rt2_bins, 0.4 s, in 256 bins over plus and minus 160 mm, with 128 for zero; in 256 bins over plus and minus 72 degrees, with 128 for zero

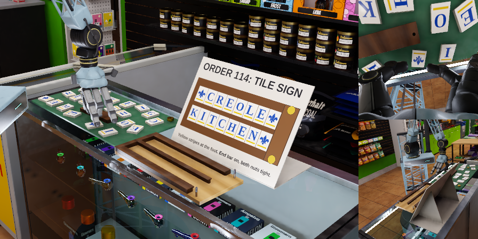R 394 258 51, 3 -6 -100, 56 -83 7, 42, tips 0 -36 159, 30 124 158, 0 30 159, -30 124 158. Camera 817 -1238 678, -7 92 -39, 100 8 1

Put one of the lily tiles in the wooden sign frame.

0 128 127 122 128 129 124 181 128 128 128 128 128 127 128 128 128 128 128 128
